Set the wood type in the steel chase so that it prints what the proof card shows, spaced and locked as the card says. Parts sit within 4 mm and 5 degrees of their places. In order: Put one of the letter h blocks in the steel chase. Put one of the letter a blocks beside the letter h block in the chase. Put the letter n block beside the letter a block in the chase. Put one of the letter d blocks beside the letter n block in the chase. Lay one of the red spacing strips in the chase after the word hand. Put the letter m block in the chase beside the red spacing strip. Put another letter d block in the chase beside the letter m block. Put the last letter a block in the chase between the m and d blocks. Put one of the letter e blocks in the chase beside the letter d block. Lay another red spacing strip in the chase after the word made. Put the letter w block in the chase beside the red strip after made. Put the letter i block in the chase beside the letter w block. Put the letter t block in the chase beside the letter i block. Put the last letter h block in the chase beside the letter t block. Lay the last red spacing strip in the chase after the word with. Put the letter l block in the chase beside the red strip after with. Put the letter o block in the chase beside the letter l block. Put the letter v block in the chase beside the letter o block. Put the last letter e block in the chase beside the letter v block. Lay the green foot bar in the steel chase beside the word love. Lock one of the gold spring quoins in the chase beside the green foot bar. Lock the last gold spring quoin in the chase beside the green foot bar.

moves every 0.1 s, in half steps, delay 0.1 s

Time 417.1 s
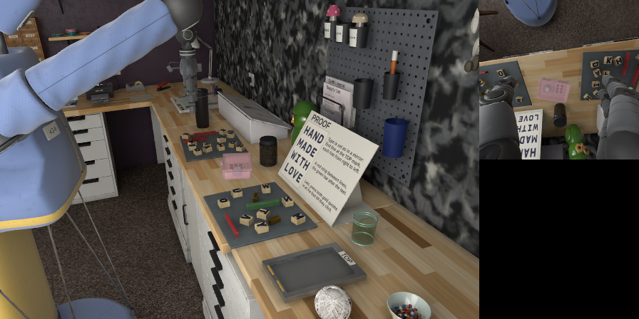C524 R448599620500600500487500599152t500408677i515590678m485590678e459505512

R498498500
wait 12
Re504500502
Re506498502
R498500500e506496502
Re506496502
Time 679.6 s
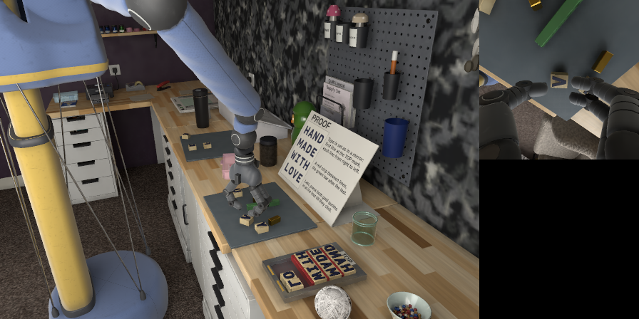C524 R499665516500600500583500444036t500470659i515529660m485529660e457499454

R498498500
hold
hold
hold
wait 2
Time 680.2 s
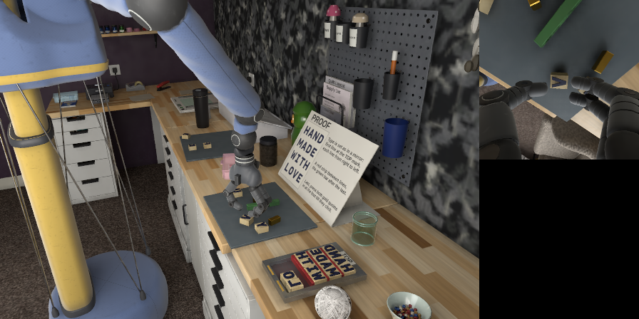C524 R499665516500600500583500444036t500470659i515529660m485529660e457499454

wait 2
R496510498
R496524498
R496524500
R498516502
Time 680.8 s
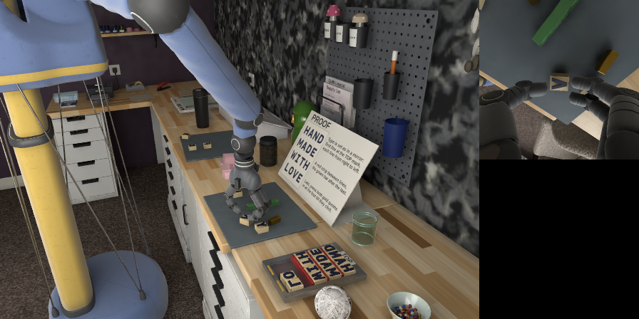C524 R498669516499600500583500444036t500470659i515529660m485529660e458501455

R498508500
R496504500
hold
hold
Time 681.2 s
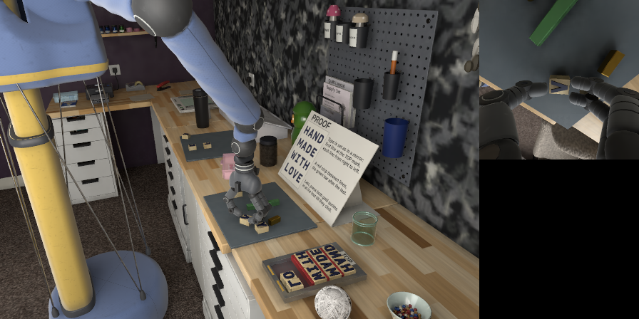C524 R498672516500600500583500444036t500470659i515529660m485529660e458502456

Rt500505500i500496500m500496500
Ri500490500m500490500
Rt500505500i500495500m500495500
Rt500503500i500495500m500495500
Rt500501498i500499499m500499499
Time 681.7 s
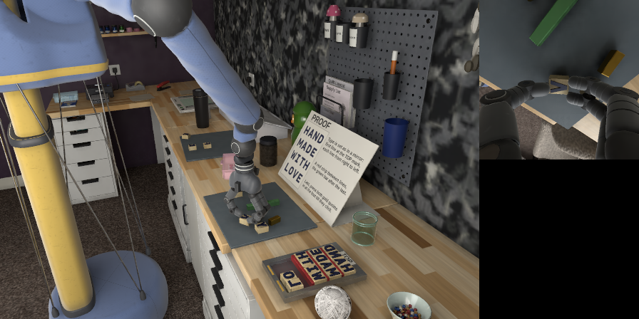C524 R498671516500600500583500444028t500473660i515524661m485524661e458502456

R498498500t500504497i500496498m500497498
Rt500507496i500494497m500494497
Rt500508496i500494497
Rt500510496i500492497m500492497
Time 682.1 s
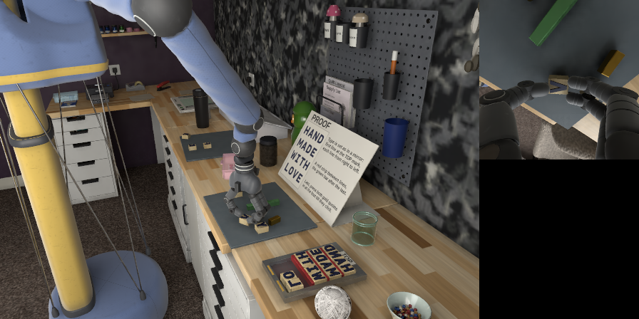C524 R498672516500600500583500444027t500473659i515523660m485523660e458502456

hold
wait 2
R498490502
R498482502
R498472500
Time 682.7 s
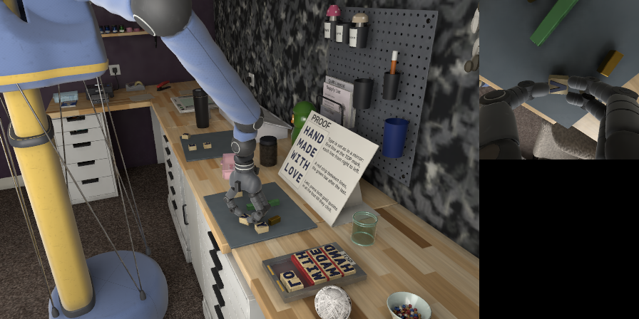C524 R498670516500600500583500444027t500473659i515523660m485523660e458502456

R498464496500496500500
R503460488500482500500
R508464475500466500500
R513472465500444500500
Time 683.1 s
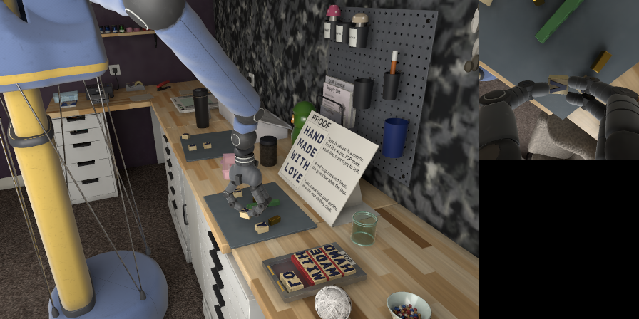C524 R499663513500600500590500456027t500473659i515523660m485523660e454497452

R515478457500426500500
R515486455500418500500e493484492
R517490455500416500500
R517492459500416500500
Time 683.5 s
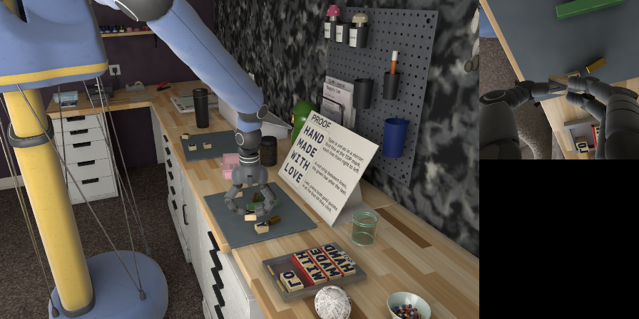C524 R504660503500600500599500516027t500473659i515523660m485523660e451493449

R513494455498416500500
R515494455498416500500
R515494455500416500500
R515492455500416500500
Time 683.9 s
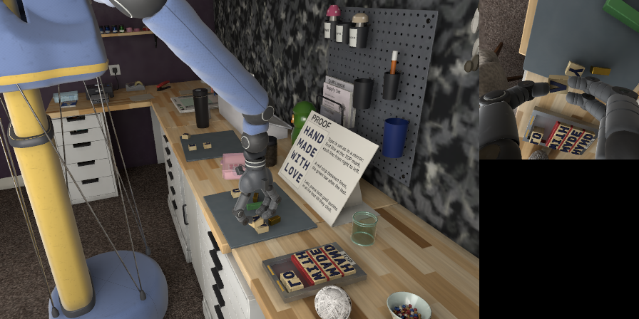C524 R507659493499600500569501572027t500473659i515523660m485523660e449492447

R514492453500416498500
R514494453500416498500
R514494451498416500500
R516492451498416500500
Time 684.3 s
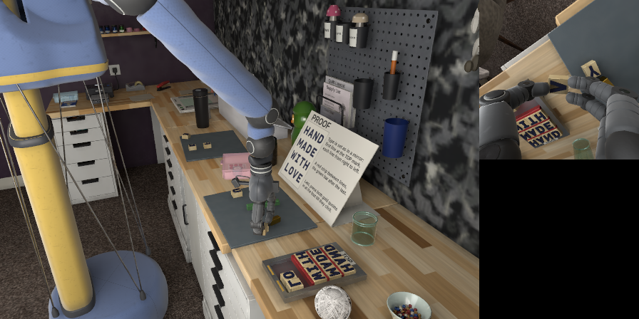C524 R511658483500600500511500599027t500473659i515523660m485523660e447491446

R516492453500416500500
R517494455500416500500e506498504
R517494455498416498500e508498505
R519492456498416498500
